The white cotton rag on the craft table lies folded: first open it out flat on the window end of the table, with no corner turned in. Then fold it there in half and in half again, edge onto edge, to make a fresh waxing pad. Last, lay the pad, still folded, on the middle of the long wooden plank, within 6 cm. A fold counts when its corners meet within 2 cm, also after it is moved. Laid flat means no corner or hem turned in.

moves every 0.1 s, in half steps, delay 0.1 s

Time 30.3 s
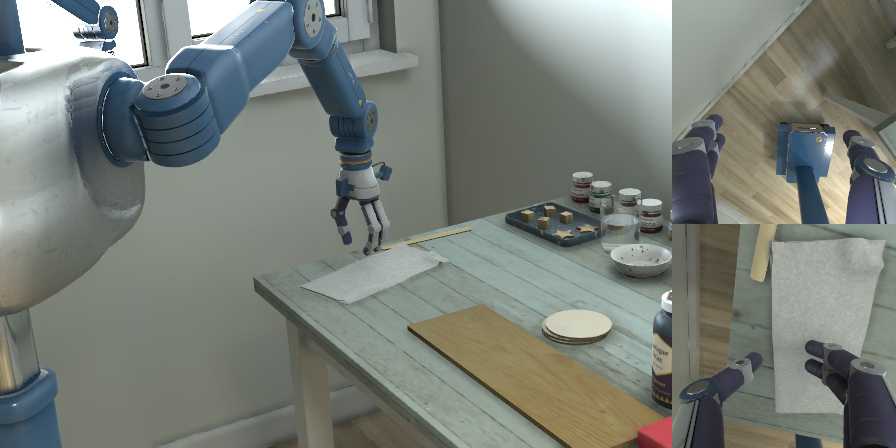C520 R496675712498600502567503425046t500468645i512531647m488531647e474559653 L378631758500600500595500469126t500575645i512426647m488426647e353537683

hold
hold
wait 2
R502496495
hold
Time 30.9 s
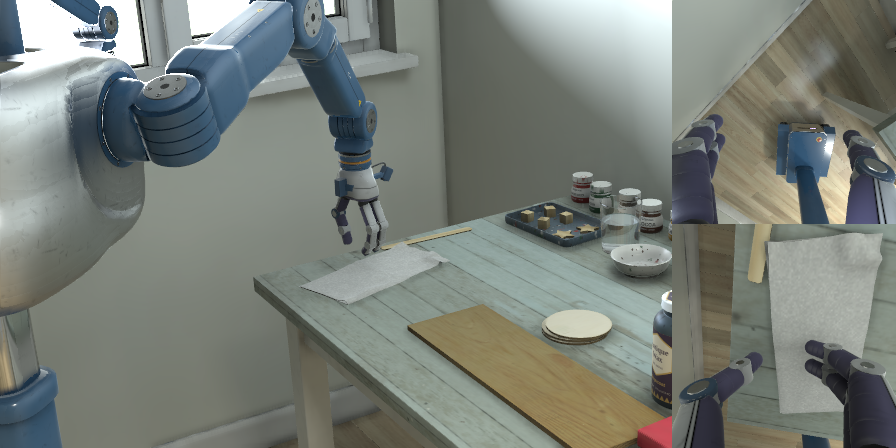C520 R496675712498600502565503424046t500468645i512531647m488531647e474559653 L378631758500600500595500469126t500575645i512426647m488426647e353537683

hold
hold
R501510497t500502500i500498500m500498500
R501522497499500498500t500506499i500495499m500495499
R503528497t500502500i500498500m500498500
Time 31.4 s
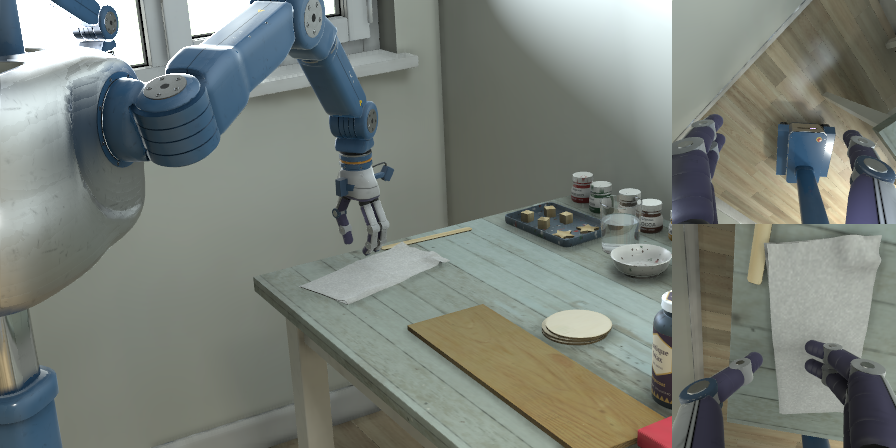C520 R497675712498600502565503424046t500468645i512531647m488531647e474560653 L378631758500600500595500469126t500575645i512426647m488426647e353537683

R504528498t500499500i500501500m500501500
R500524496
R499516494
R499508494
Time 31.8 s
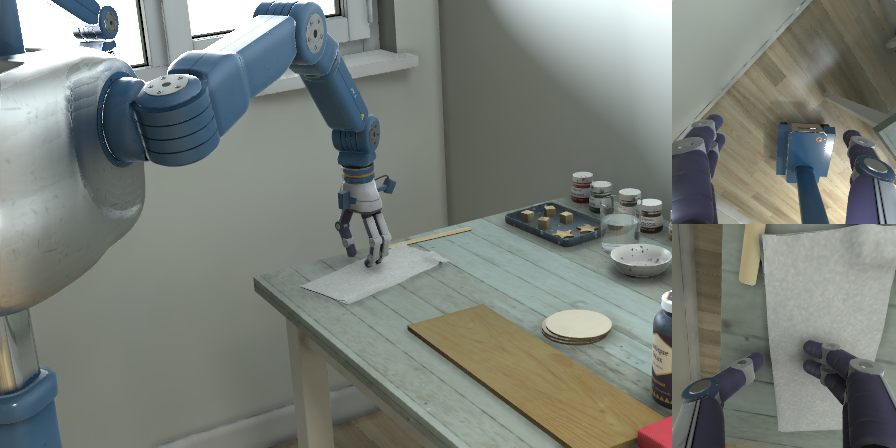C520 R497682713498600502565502424043t500470645i512529646m488529646e474566654 L378631758500600500595500469126t500575645i512426647m488426647e353537683

hold
hold
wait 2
R500498491t500505500i500496500m500496500
R504498489t500509500
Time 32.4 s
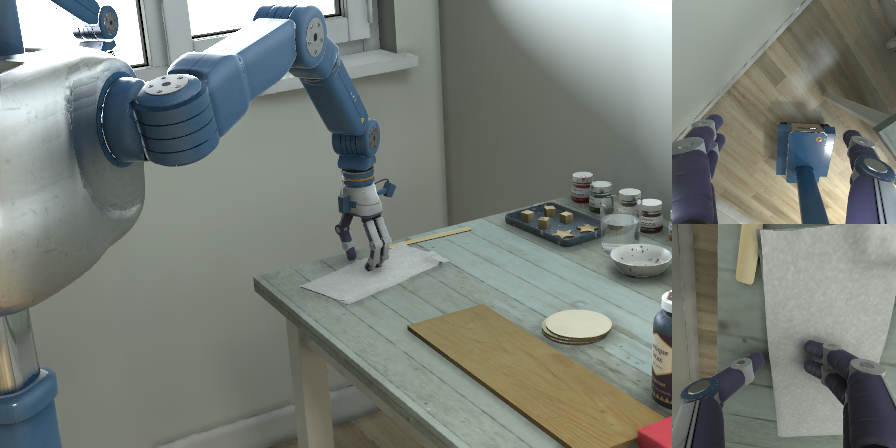C520 R497683713498600502565502424044t500469645i512530646m488530646e474567655 L378631758500600500595500469126t500575645i512426647m488426647e353537683

R506498489t500504500i500496500m500496500
R505498487501502502500t500504500i500496500m500496500
R503498488t500503500i500496500m500496500
R502498490i500496500m500496500
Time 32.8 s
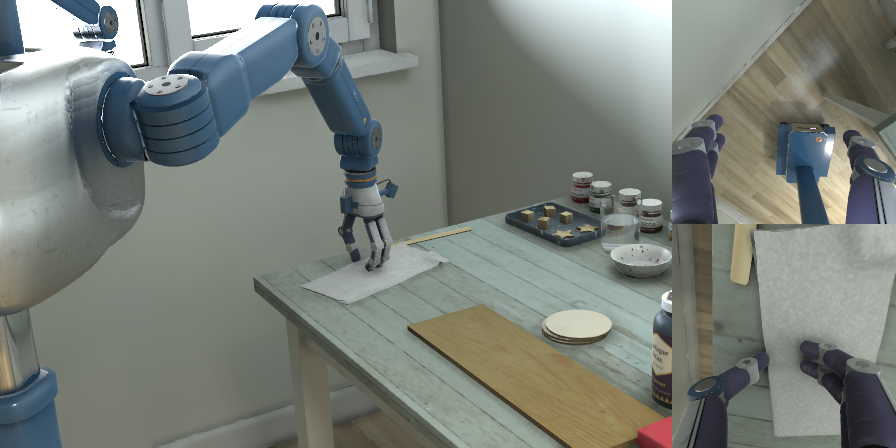C520 R498683712498600502565503424033t500475645i512526646m488525646e475566654 L378631758500600500595500469126t500575645i512426647m488426647e353537683

R501498493i500499500m500499500
Rt500506498i500496499m500496499
Rt500510497i500493498m500493498
Rt500510497
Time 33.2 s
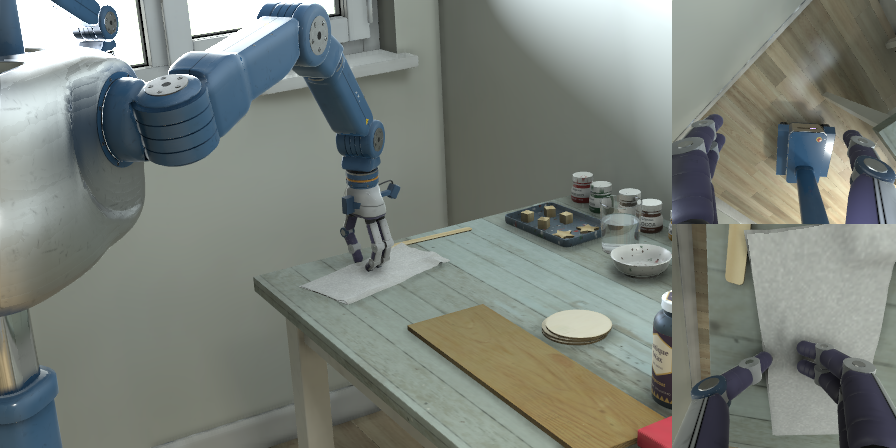C520 R499683711497600502565503424026t500478645i512522646m488522646e475566654 L378631758500600500595500469126t500575645i512426647m488426647e353537683

Ri500494499m500494499
Rt500502500i500497500m500497500
Rt500499501i500499501m500499501
Rt500497502i500501501m500501501
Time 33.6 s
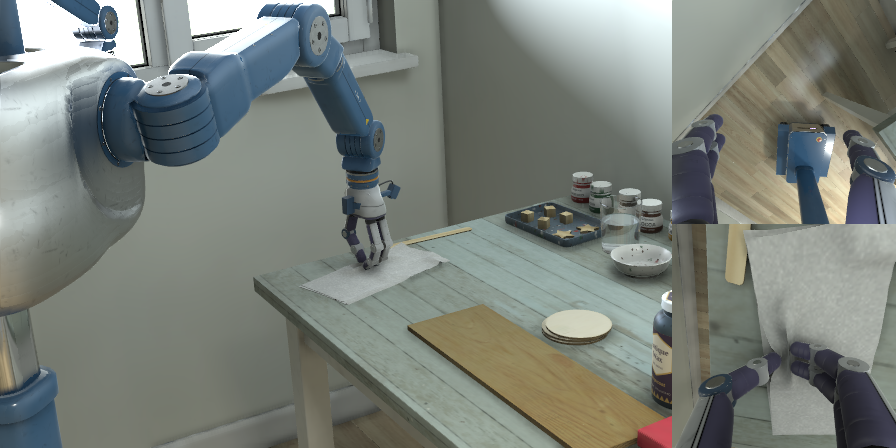C520 R499684711497600502565503424009t500488642i512515644m488515644e475566654 L378631758500600500595500469126t500575645i512426647m488426647e353537683

Ri500502501m500502501
Ri500501501m500501501
Rt500500501
R503496492503500501500t500505499i500496499m500496499
R506496489506500504500t500510497i500493498m500492498
R507496486t500510496i500492497m500492497
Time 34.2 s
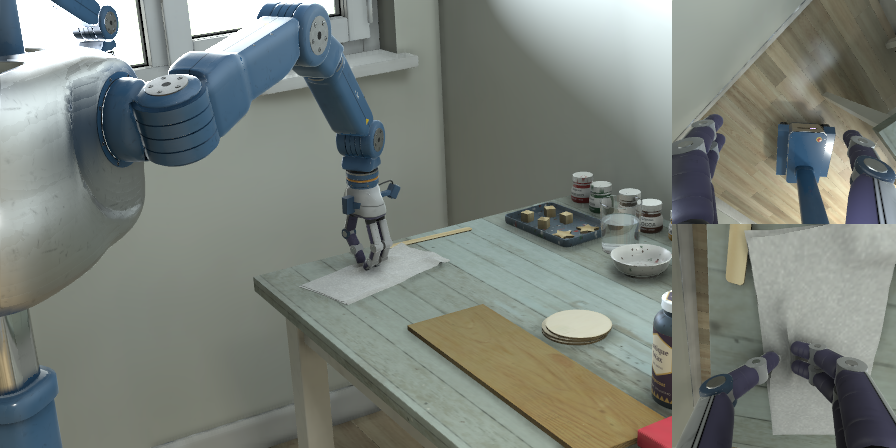C520 R499683711497600503565504424011t500487644i512515646m488515646e476566653 L378631758500600500595500469126t500575645i512426647m488426647e353537683

R506498484503500503500t500507497i500493498m500493498
R505498487t500505499i500495499m500495499
R504496489500500500500
R503496492t500503499i500496499
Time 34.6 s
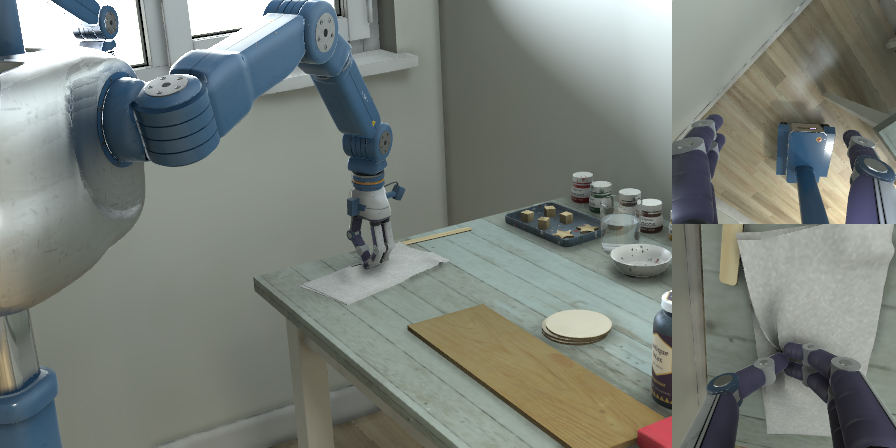C520 R500683709495600506565508424000t500496641i512508644m488507643e478564652 L378631758500600500595500469126t500575645i512426647m488426647e353537683

R501496493499500498500t500504498i500495499m500497499
Rm500496499
R501494493
R503478492497500497500i500495498
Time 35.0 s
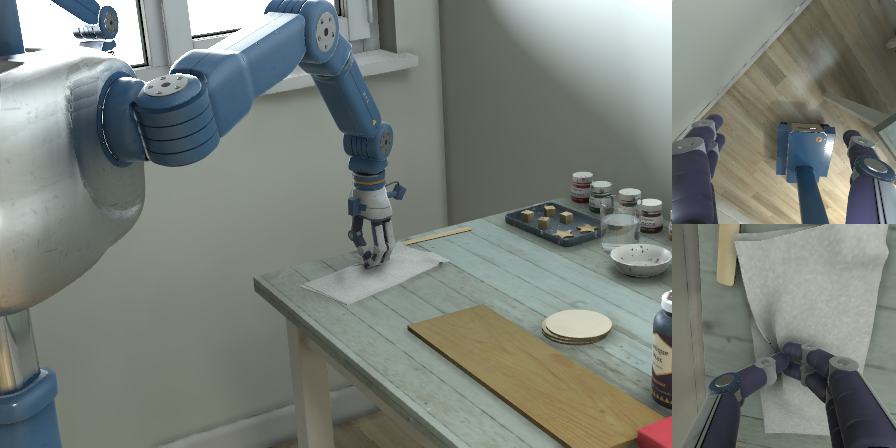C520 R501683709495600505565507424000t500497641i512507644m488505644e478564652 L378631758500600500595500469126t500575645i512426647m488426647e353537683

R504462489493500494500t500505498
R504454489493500494500i500495498
R504456489495502493500m500497499
R502472490496502495500m500496499
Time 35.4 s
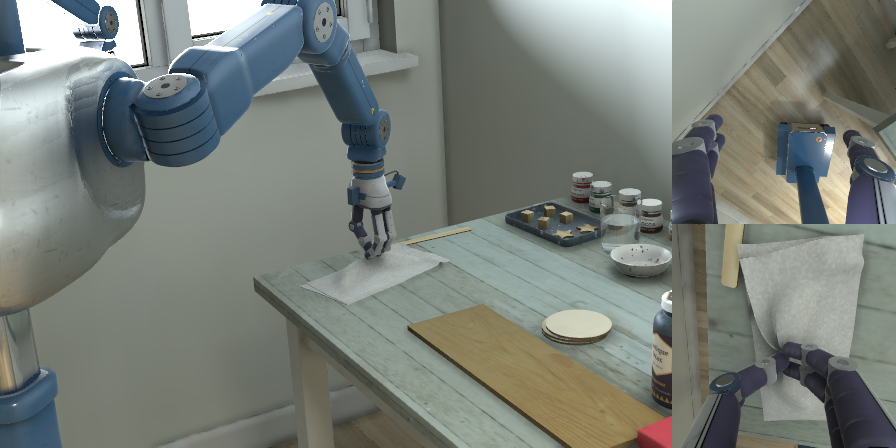C520 R502677708498600502565502424000t500497641i512506644m488505644e478559651 L378631758500600500595500469126t500575645i512426647m488426647e353537683

Ri500496499
hold
hold
R495504504503500501500t500486504i500511502m500511502
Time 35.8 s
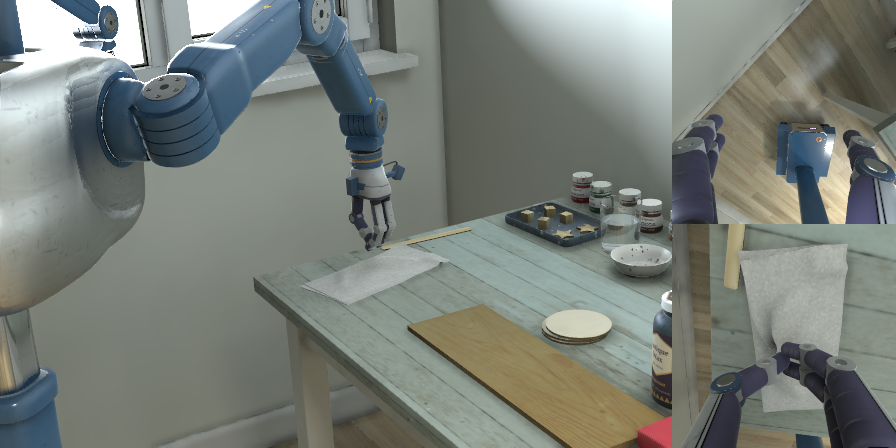C520 R502674707500600500565500424000t500498641i512505644m488505644e477557650 L378631758500600500595500469126t500575645i512426647m488426647e353537683

R491510510506500504500t500475504i500520502m500520502
R492528508506500504500t500476504i500521502m500521502
R496540502503500503500t500485501
R499536498
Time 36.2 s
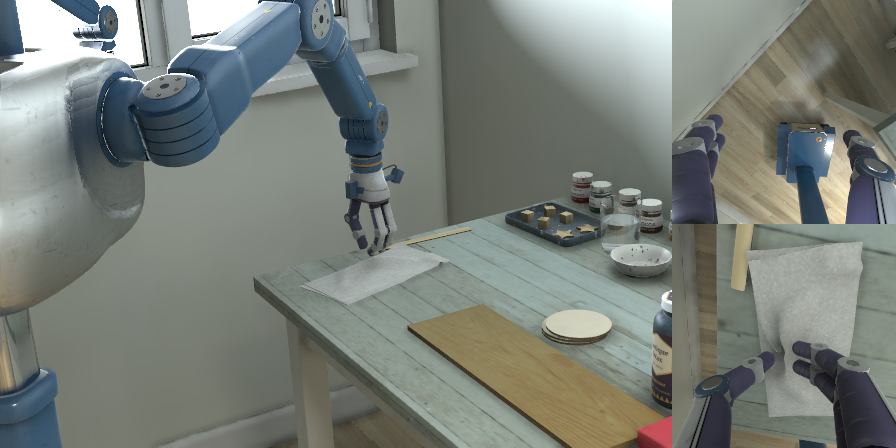C520 R501677710498600502565503424026t500477645i512520646m488520646e477560651 L378631758500600500595500469126t500575645i512426647m488426647e353537683

R498524496i500503500m500503500
R498512494
hold
hold
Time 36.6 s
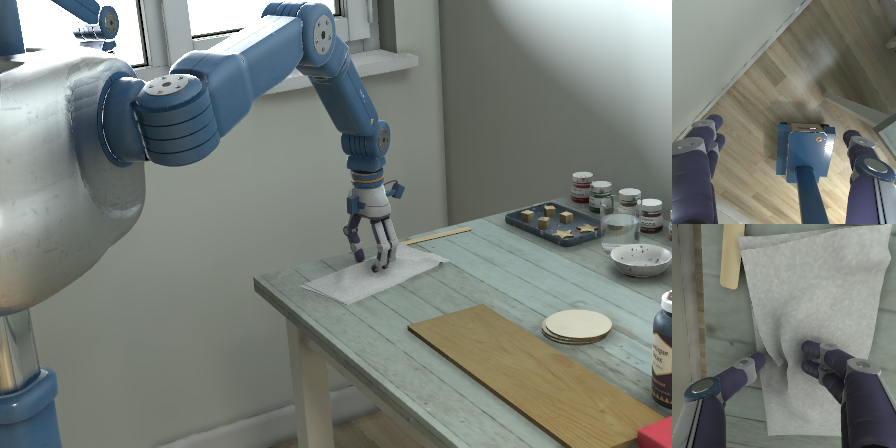C520 R501683710497600503565504424038t500472645i512527647m488527647e477566653 L378631758500600500595500469126t500575645i512426647m488426647e353537683

hold
R503498492503500501500t500505500i500495500m500495500
R504498489
R505498487t500505500
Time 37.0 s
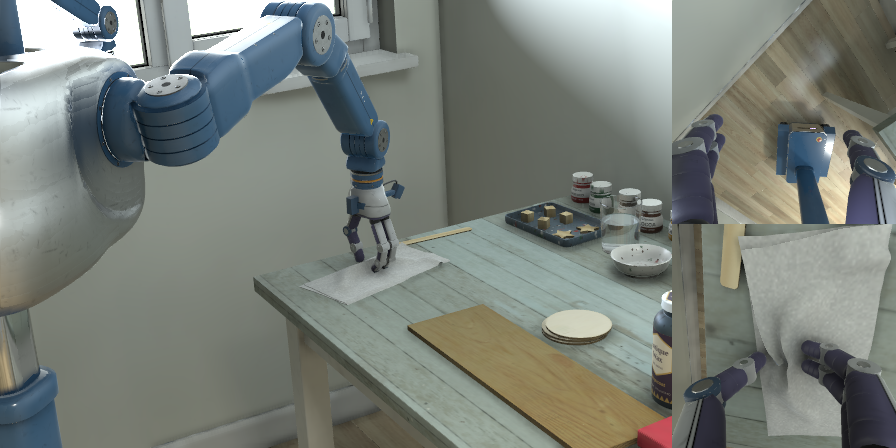C520 R501683710497600504565505424037t500472645i512526646m488526646e477565653 L378631758500600500595500469126t500575645i512426647m488426647e353537683

R505498487501500502500t500505500i500496500m500496500
R506498489t500505500i500496500m500496500
R506498489503502501500t500505500i500496500m500496500
R504498489503502501500t500505500i500496500m500496500
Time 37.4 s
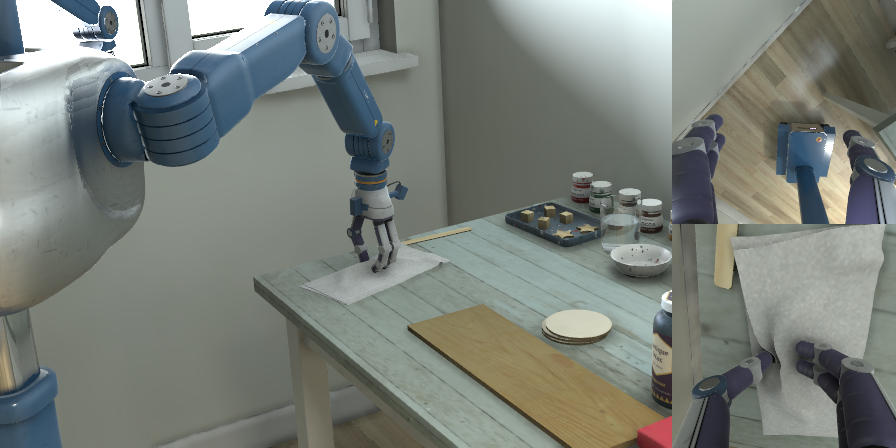C520 R502683709496600504565506424024t500479645i512520646m488520646e479565652 L378631758500600500595500469126t500575645i512426647m488426647e353537683

R506498489t500505500i500496500m500496500
R506498489503500501500t500505500i500497501m500496501
R506498489t500505500i500497501m500497501
R506498489503500503500t500505500i500496501m500496501
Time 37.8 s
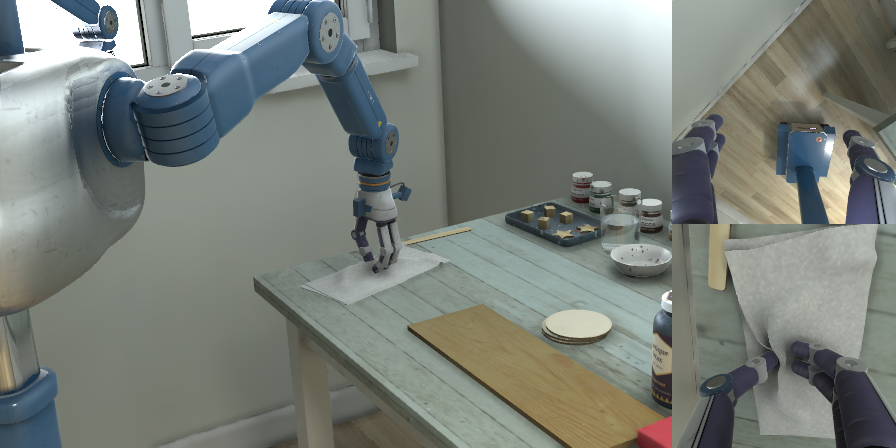C520 R503683708495600506565508424012t500485645i512515646m488515646e480564650 L378631758500600500595500469126t500575645i512426647m488426647e353537683

R506498489504500505500t500505500i500496500m500496500
Rt500505500i500495500m500495500
Rt500505500i500495500m500495500
Rt500505500m500495500
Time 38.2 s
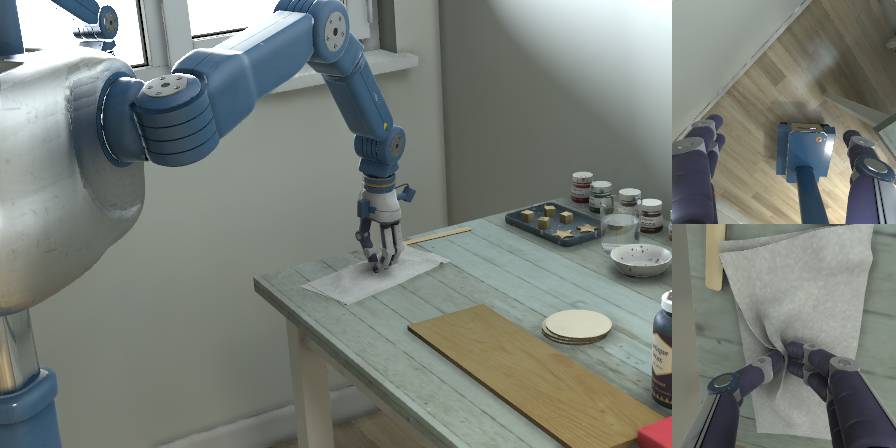C520 R504683706492599508565511424002t500491645i512510646m488509646e482564649 L378631758500600500595500469126t500575645i512426647m488426647e353537683

Rt500505500i500495500m500495500
Rt500506500i500494500m500494500
Rt500502499m500493499
R499500494t500505498i500497499m500496499
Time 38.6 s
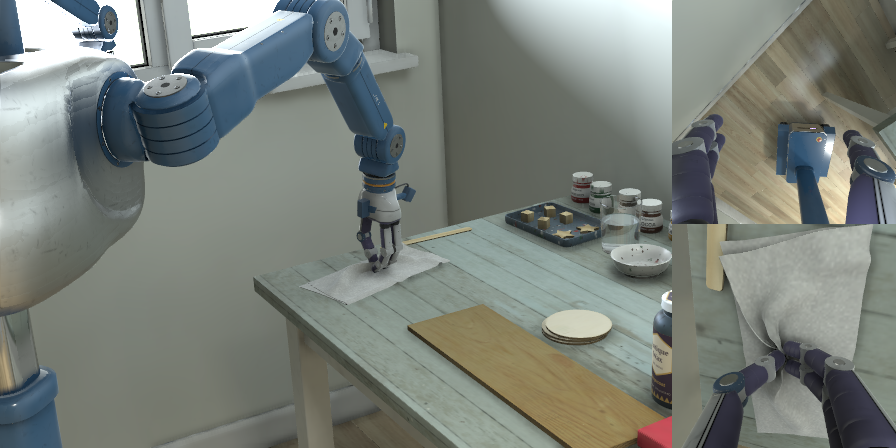C520 R504683707492599508565511424000t500493647i512507648m488507648e482563649 L378631758500600500595500469126t500575645i512426647m488426647e353537683

Rt500510496i500494497m500493497
Rt500513494i500492496m500492496
R499492494499500498500t500515493i500490495m500490495
R501478493496500495500i500491496
R506464489492500492500t500514494
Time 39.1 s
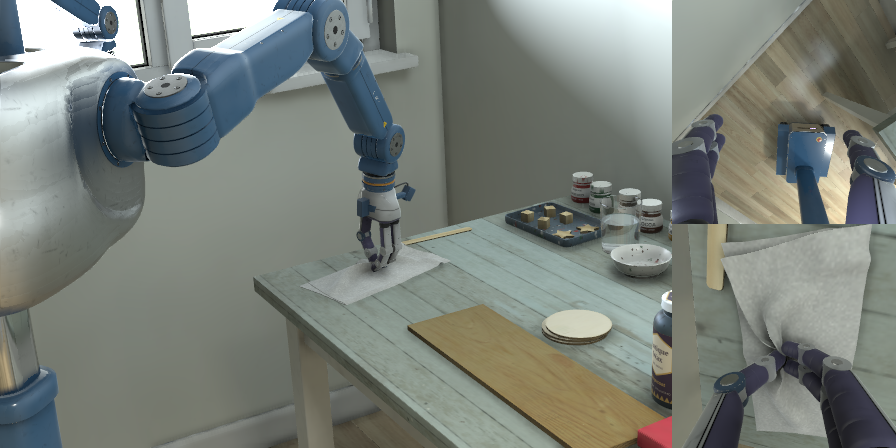C520 R504682706493599508565510424000t500493647i512505647m488506648e482563649 L378631758500600500595500469126t500575645i512426647m488426647e353537683

R512456482492502492500
R513456479492502492500
R513462479492500492500
R510474483493500494500
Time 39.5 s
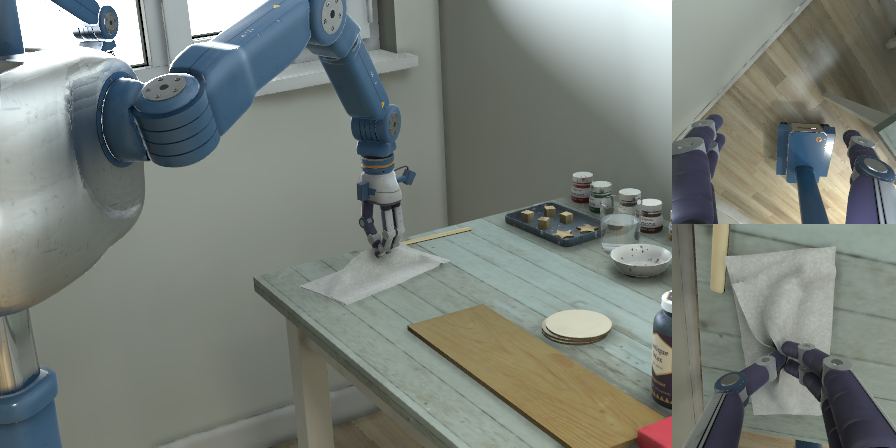C520 R506674704498600502565503424000t500493647i512506647m488506648e482557647 L378631758500600500595500469126t500575645i512426647m488426647e353537683

hold
R502494495
hold
hold
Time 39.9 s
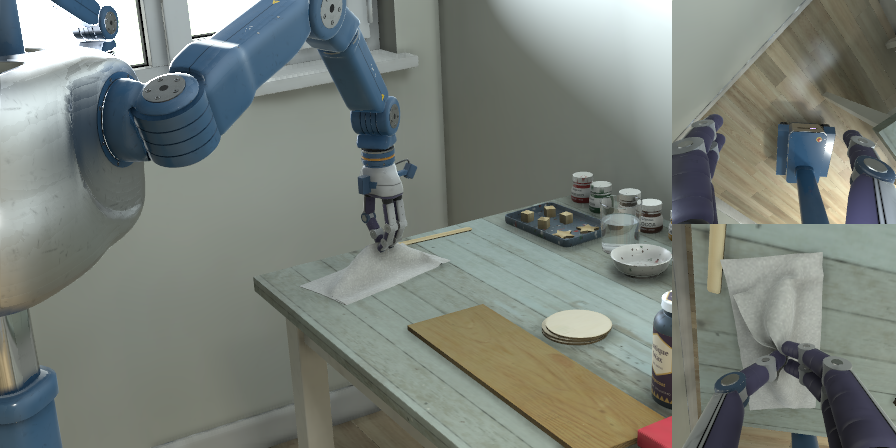C520 R507672702500600500565500424000t500493647i512506647m488506648e482554646 L378631758500600500595500469126t500575645i512426647m488426647e353537683

R499498494
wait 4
R507482486
R517468475
R534464457
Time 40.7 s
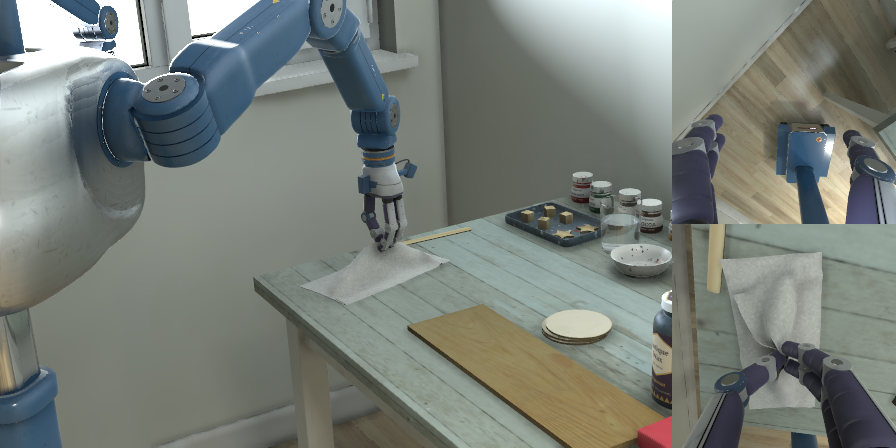C520 R507671702500600500565500424000t500493647i512506647m488506648e482553646 L378631758500600500595500469126t500575645i512426647m488426647e353537683

R546470441
R553484431
R554500429
R552516434
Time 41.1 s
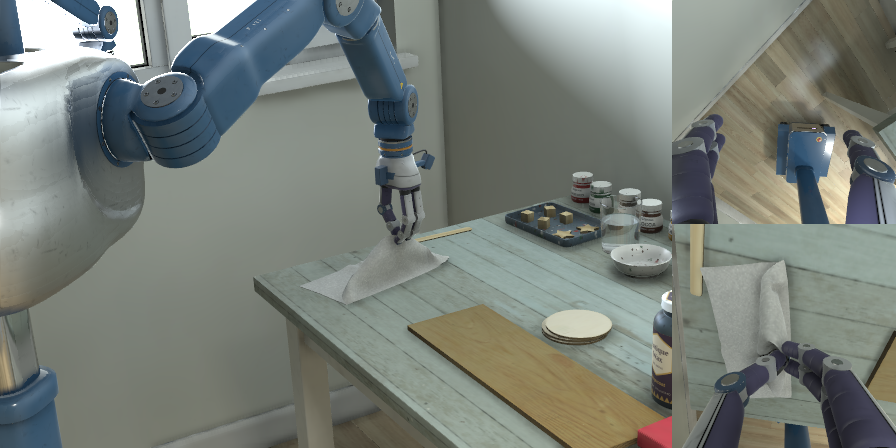C520 R516665692499600501565501424000t500493647i512506647m488506648e491548636 L378631758500600500595500469126t500575645i512426647m488426647e353537683

R547530438
R535534450
R524534461
R518532470
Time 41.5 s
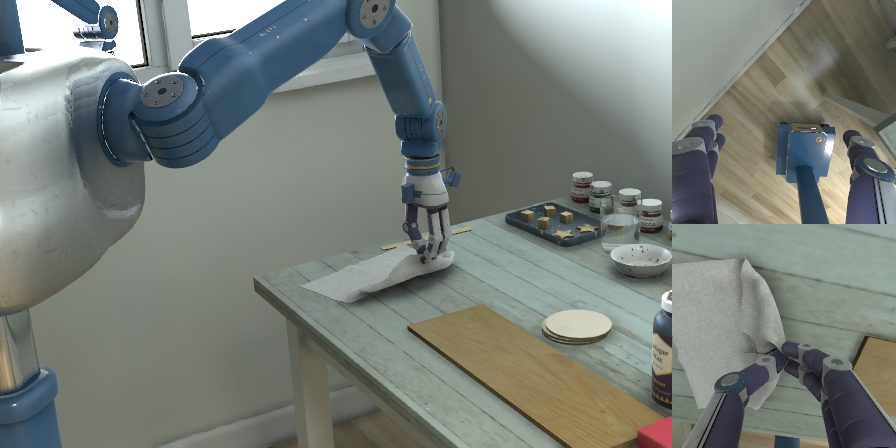C520 R526671680499600501565501424000t500493647i512506647m488506648e500551628 L378631758500600500595500469126t500575645i512426647m488426647e353537683

R515534474
R512534477
R509530481
R506516484
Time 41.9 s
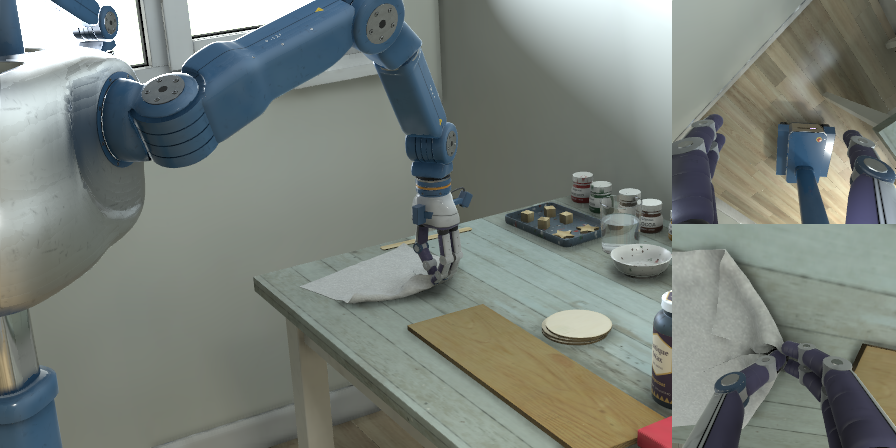C520 R530679677499600500565501424000t500493647i512506647m488506648e502557628 L378631758500600500595500469126t500575645i512426647m488426647e353537683

hold
R500496491
hold
Rt500513494
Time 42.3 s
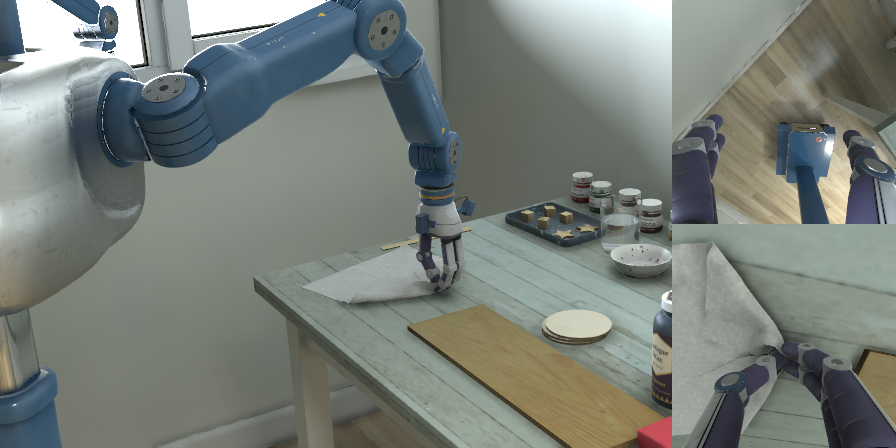C520 R530682676500600500565501424000t500493647i512506647m488506648e502559628 L378631758500600500595500469126t500575645i512426647m488426647e353537683

R499494492t500507496i500496498m500495497
R499490492t500497498i500505499m500504498
R500472491t500489498i500510499m500510499
R500452491497494499500t500488499i500511500m500511500
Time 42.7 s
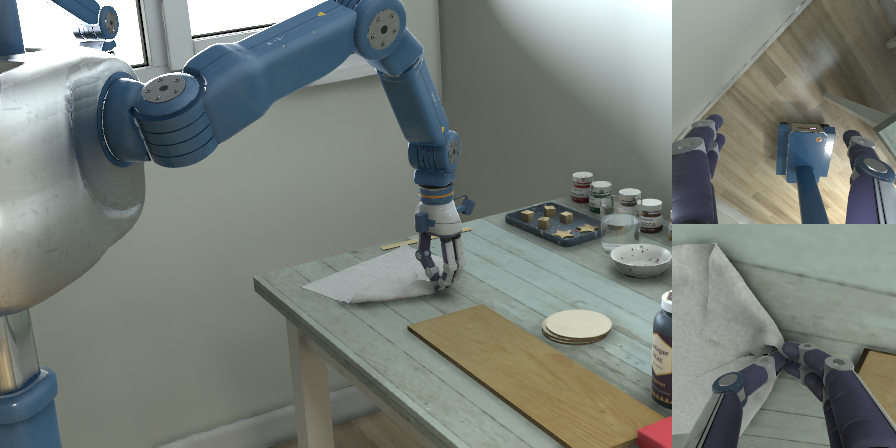C520 R530681676500600500565500424000t500492646i512507646m488508646e502559628 L378631758500600500595500469126t500575645i512426647m488426647e353537683

R499448492497462499500
R494456496500428500500t500497500m500503500
R489466505500410500500
R483474512499404498500
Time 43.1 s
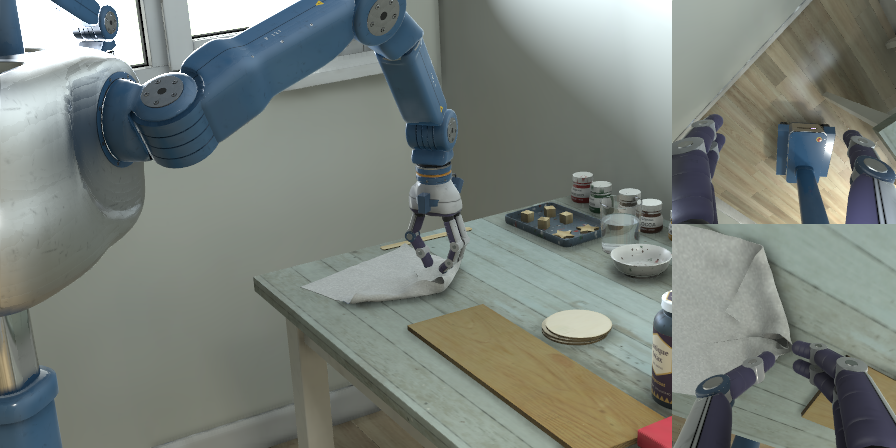C520 R530673676500600500583500444018t500482645i512517647m488517647e502553625 L378631758500600500595500469126t500575645i512426647m488426647e353537683

R478482519497402499500
R476486519498402501500
R476490521500402500500
R476490521500402500500
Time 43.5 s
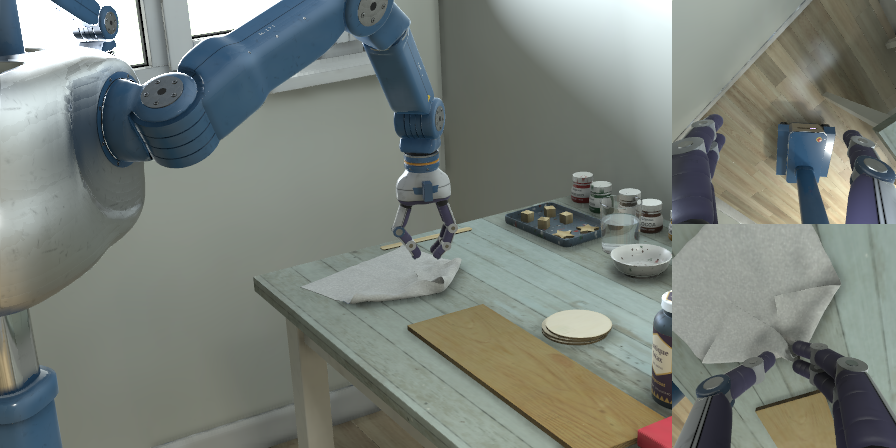C520 R525669681500600499599500514018t500482645i512517647m488517647e499550628 L378631758500600500595500469126t500575645i512426647m488426647e353537683

R476490521500400500500
R476490521500402500500
R476488521500402500500
R476488521500408500500
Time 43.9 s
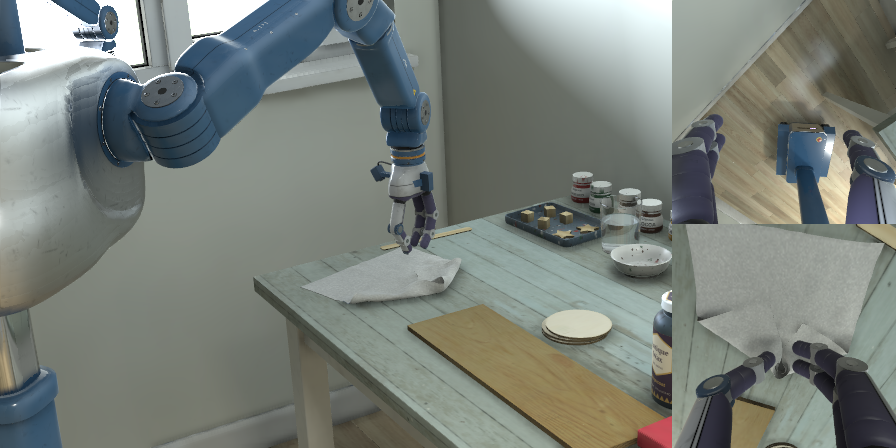C520 R520668688500600499564500577018t500482645i512517647m488517647e494549634 L378631758500600500595500469126t500575645i512426647m488426647e353537683

R481490517500420500500
R487494510500440500500
R492496501500466500500
hold
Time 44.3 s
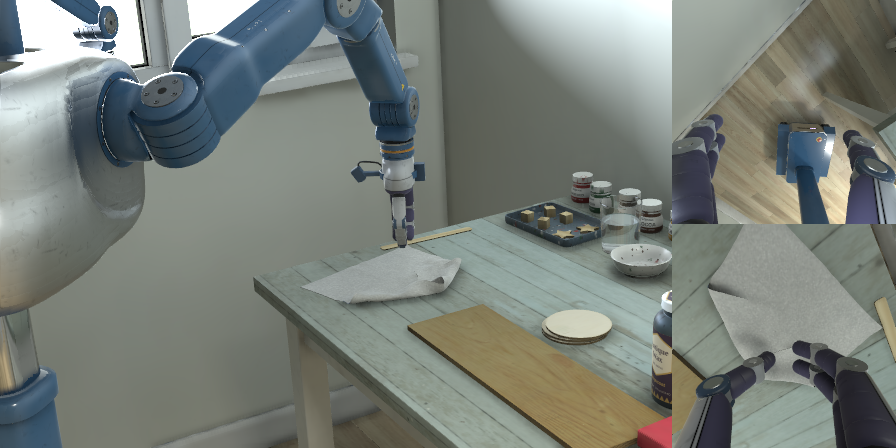C520 R516666693500600500511500599018t500482645i512517647m488517647e489548637 L378631758500600500595500469126t500575645i512426647m488426647e353537683

R501496493
hold
hold
hold
R495500498500508500500t500488500i500512500m500512500
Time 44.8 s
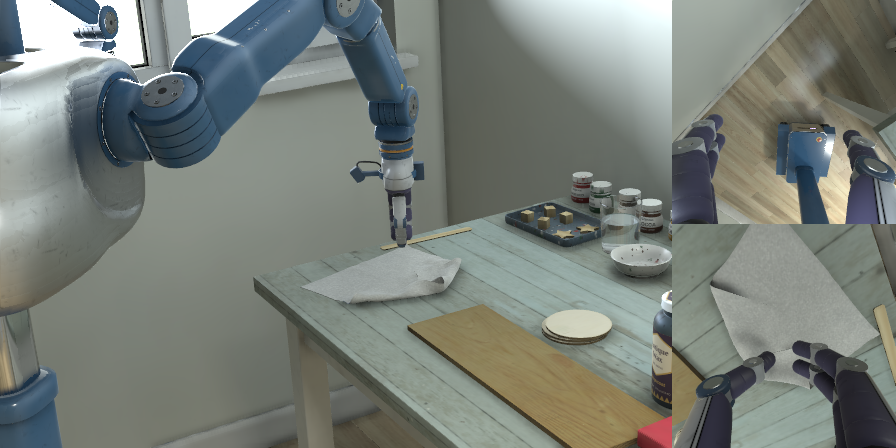C520 R515666693500600500505500600018t500482645i512517647m488517647e489548638 L378631758500600500595500469126t500575645i512426647m488426647e353537683

R487502506500516500500t500476500i500524500m500524500
R479504511500524500500t500471500i500529500m500529500
R474504516499530498500
R473504518501534497500
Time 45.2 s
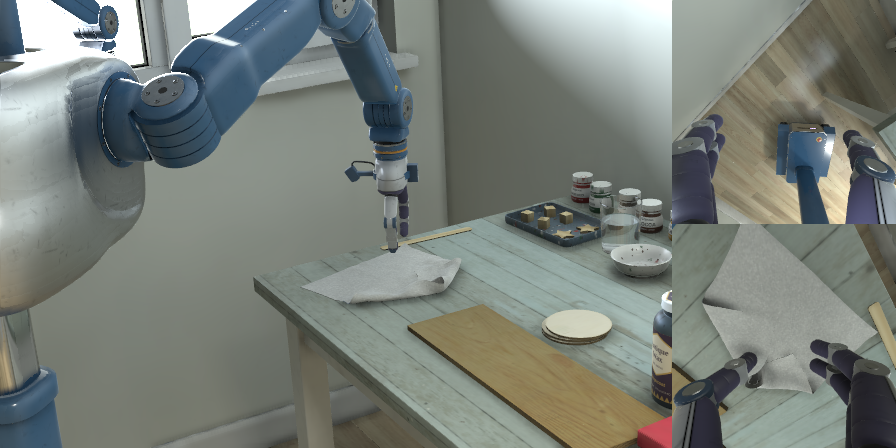C520 R513667695499600500516500599058t500461646i512537647m488536647e487549640 L378631758500600500595500469126t500575645i512426647m488426647e353537683

R471506519502534499500
R472512516502534499500
R474516516500536500500
R476520515500536500500
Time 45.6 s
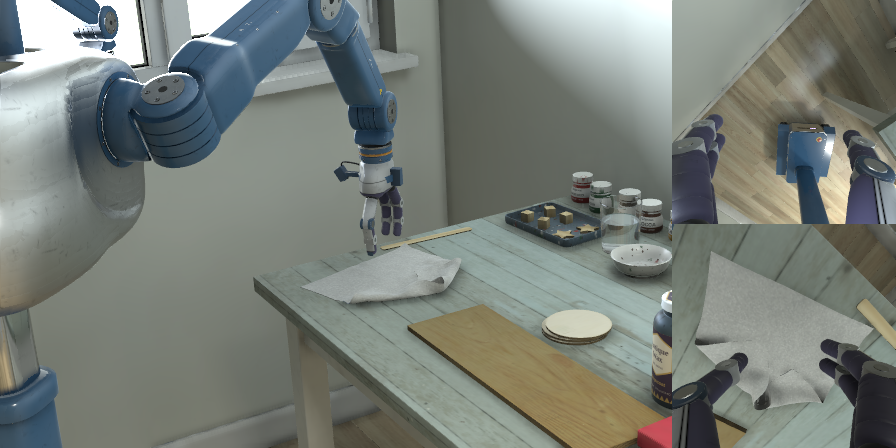C520 R507669700500600500540500592079t500451645i512548647m488547647e482551645 L378631758500600500595500469126t500575645i512426647m488426647e353537683

R479526511502534499500
R483530507502534499500
R486530504502532499500
R490532502502524499500
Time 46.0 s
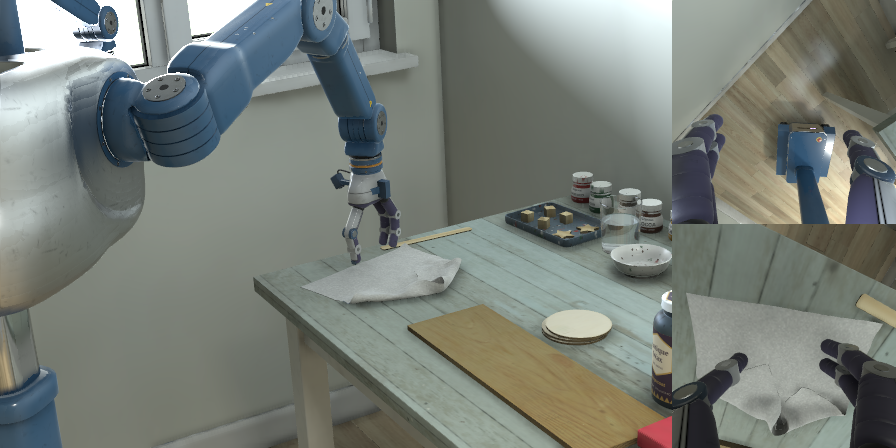C520 R502676704500600500565500576080t500451645i512548647m488547647e478555649 L378631758500600500595500469126t500575645i512426647m488426647e353537683

R491532504502516499500
R494530501500508500500
R497520497
R498510494
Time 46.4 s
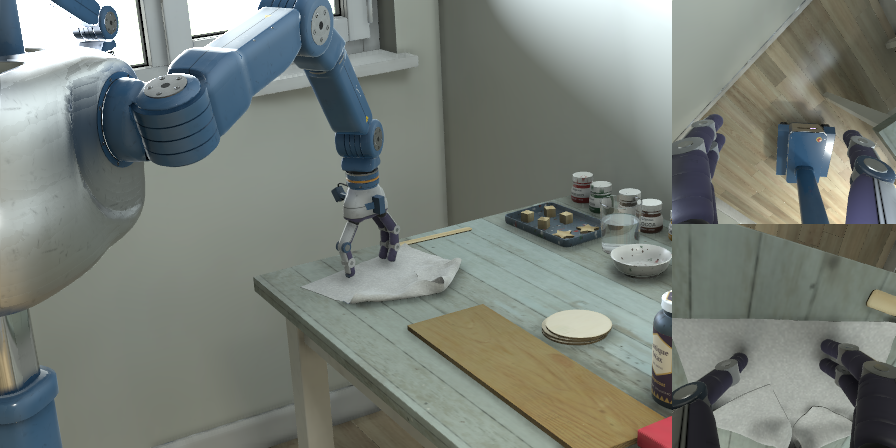C520 R500683706500600500572500569080t500451645i512548647m488547647e477562652 L378631758500600500595500469126t500575645i512426647m488426647e353537683

hold
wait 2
Ri500499500
hold
R504498498500504500500
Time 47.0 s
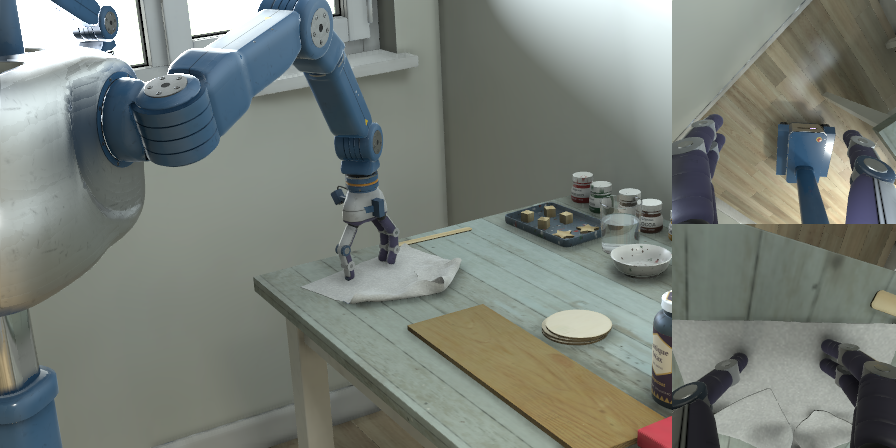C520 R500684706501600501572499569080t500451645i512548647m488548647e476563652 L378631758500600500595500469126t500575645i512426647m488426647e353537683

R506498504500510500500
R510498513500518500500
R513498520500526500500
R513498520500528500500m500501500
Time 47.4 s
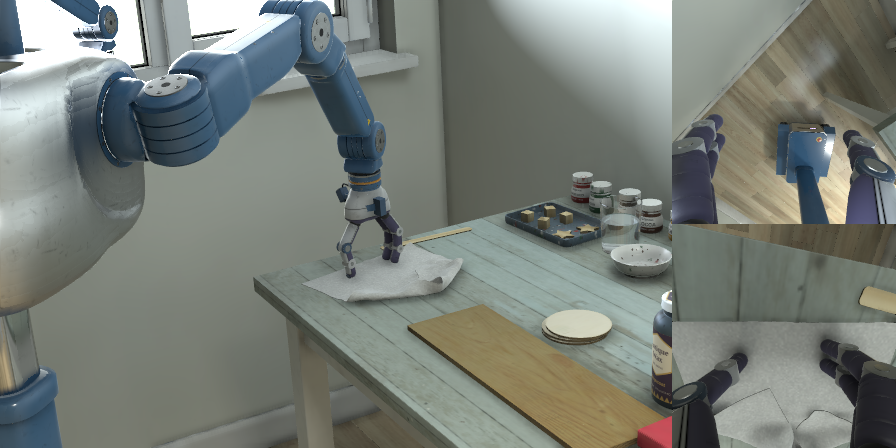C520 R502684709500600501579499562080t500451645i512548647m488548647e476565653 L378631758500600500595500469126t500575645i512426647m488426647e353537683

R511498515499522498500
R506498508499514498500
R502498499500506500500
R500492496i500501500
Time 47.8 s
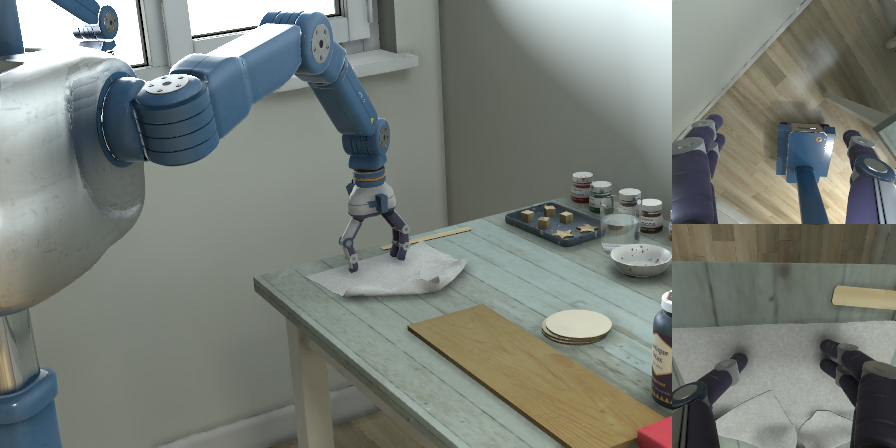C520 R504684712501600500586499550080t500451645i512547647m488548647e476569654 L378631758500600500595500469126t500575645i512426647m488426647e353537683

R500480496
R500464496
R499452494
R499450492498500501500
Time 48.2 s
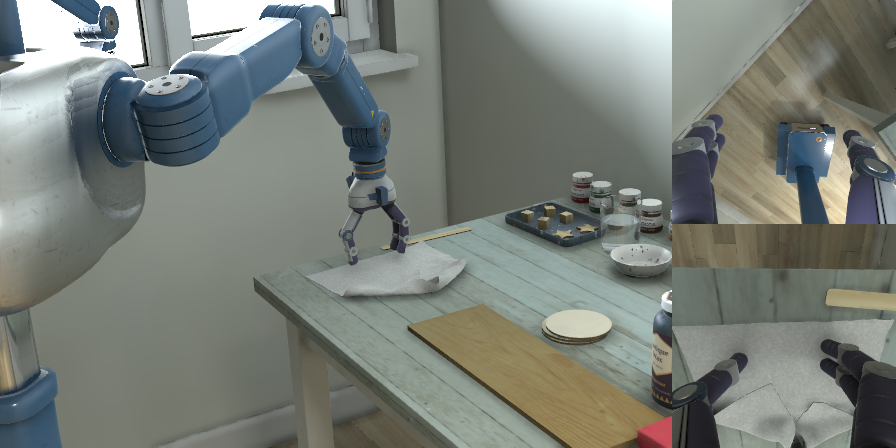C520 R504680713501600500586499550080t500451645i512548647m488548647e476566653 L378631758500600500595500469126t500575645i512426647m488426647e353537683

R499458494
R501474493
R501488493500502500500
R499496494
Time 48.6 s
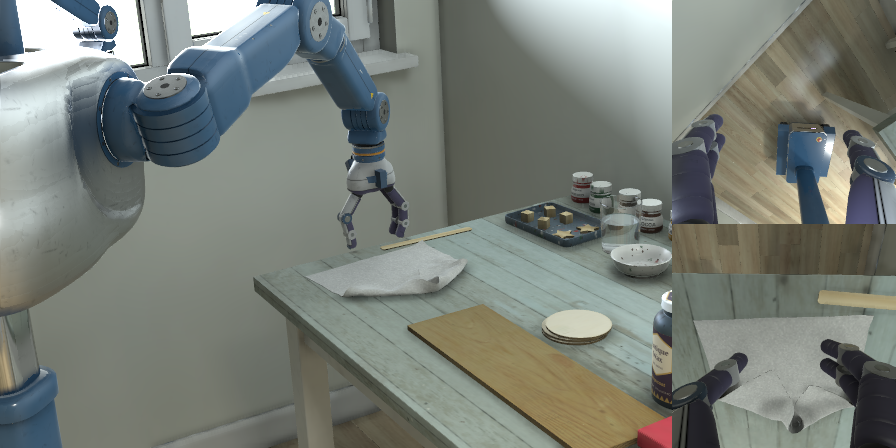C520 R504672712500600500586500550080t500451645i512548647m488548647e476560652 L378631758500600500595500469126t500575645i512426647m488426647e353537683

hold
hold
R500496491500492500500t500512500i500488500m500488500
R502498488500484500500
R502498484498476501500t500510500i500488500m500488500
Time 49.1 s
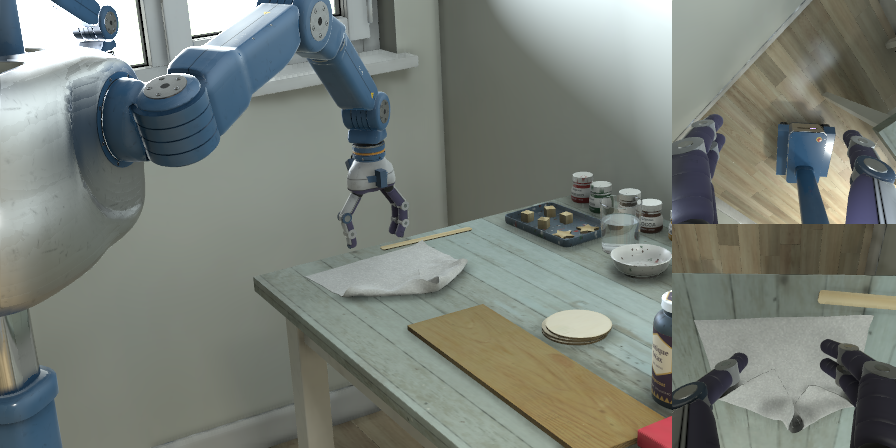C520 R504672712500600500586500551080t500451645i512548647m488548647e476560652 L378631758500600500595500469126t500575645i512426647m488426647e353537683

R503498481497470499500t500511500i500488500m500488500
R502496480497468499500t500511500i500488500m500488500
R502498480498466501500t500512500i500488500m500488500
R503500481498466501500t500512500i500487500m500488500
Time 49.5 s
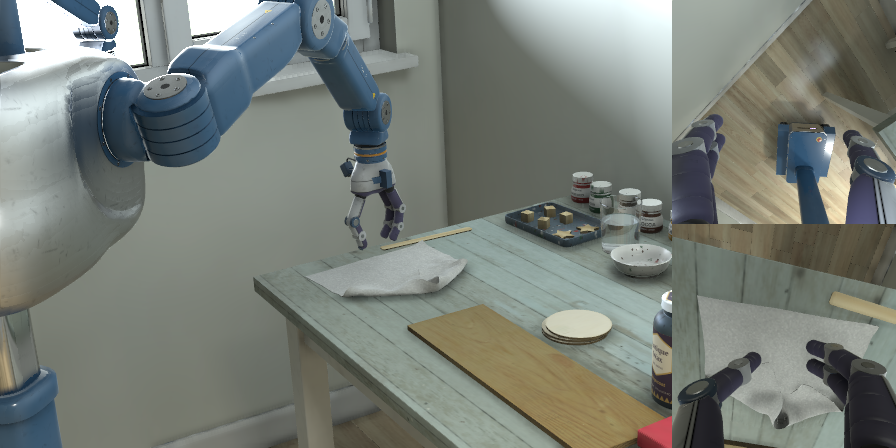C520 R504672710500600498575501566049t500466646i512532647m488533647e477559651 L378631758500600500595500469126t500575645i512426647m488426647e353537683

R503502481498466501500t500506500i500496500m500495500
R504504483498466501500t500504499i500496499m500496499
R502506484498466501500t500505500i500495500m500495500
R501508487498466501500t500503499i500497499m500498499
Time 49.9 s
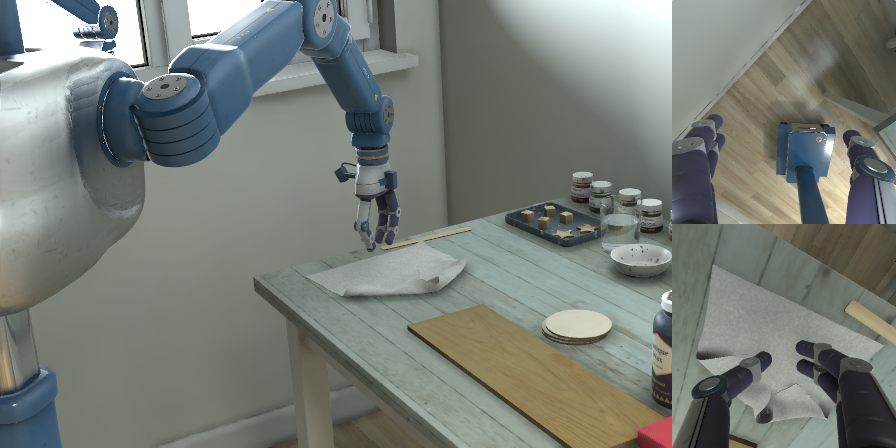C520 R505673707499600497553503585026t500478645i512521647m488521647e478559650 L378631758500600500595500469126t500575645i512426647m488426647e353537683

R502510488498468501500t500505499i500496499m500496499
R502510488498468501500t500501500i500499500m500499500
R502510488498466501500t500503500i500497500m500497500
R500512489498466501500t500499500i500500501m500501500
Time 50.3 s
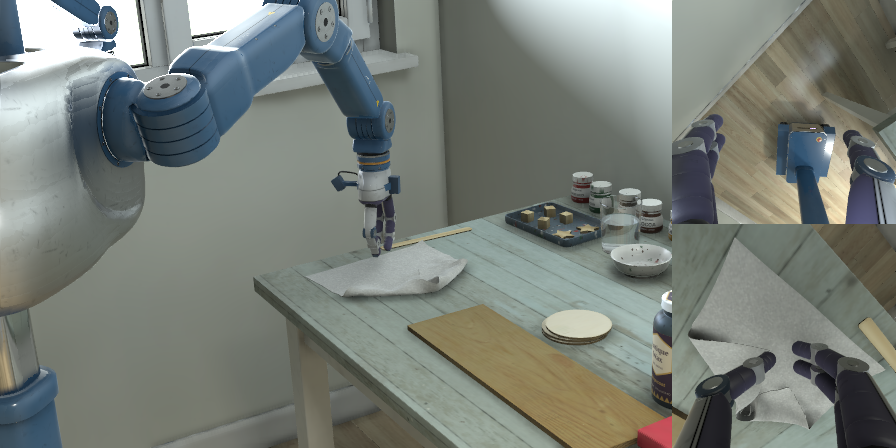C520 R505675706499600495533505594018t500482645i512517646m488518646e479560651 L378631758500600500595500469126t500575645i512426647m488426647e353537683

R500514491498468501500t500504499i500497499m500498499
R500516491498476501500t500501500i500499500m500499500
R500522489500484500500t500504499i500497499m500497500
R500524489t500506498i500496499m500495499
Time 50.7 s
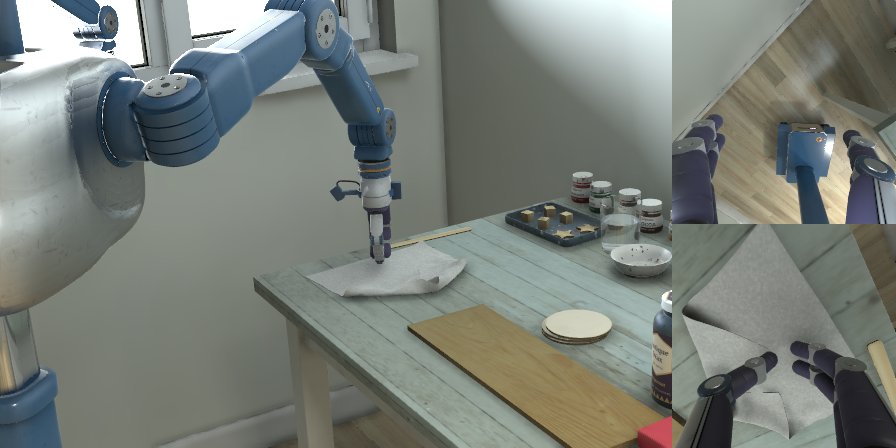C520 R506679705499600493507507600013t500485644i512515646m488516646e479563651 L378631758500600500595500469126t500575645i512426647m488426647e353537683

R500520491t500498501i500502501m500500501
R499510494i500503501m500502501
R499502494
hold
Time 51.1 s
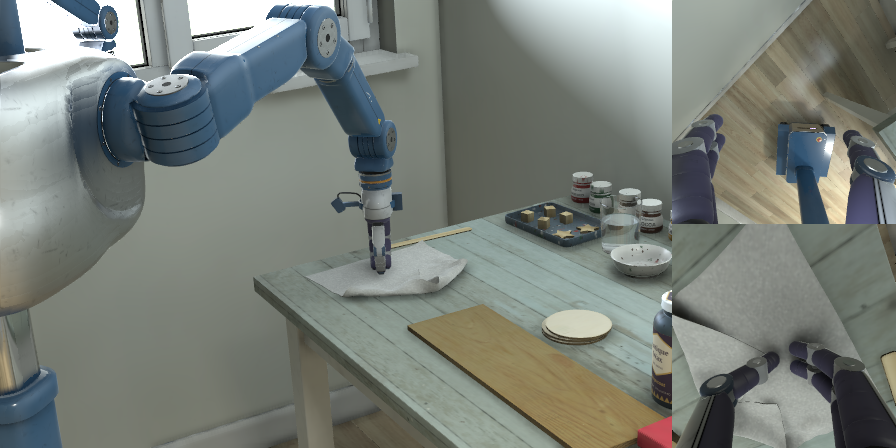C520 R506684704500600494504506600011t500485645i512514646m488514646e479567652 L378631758500600500595500469126t500575645i512426647m488426647e353537683

Rm500502501
R500498491t500493500i500509501m500509501
R500500476502500499500t500482500i500523500m500523500
R500500459504500500500t500471500i500539498m500539498
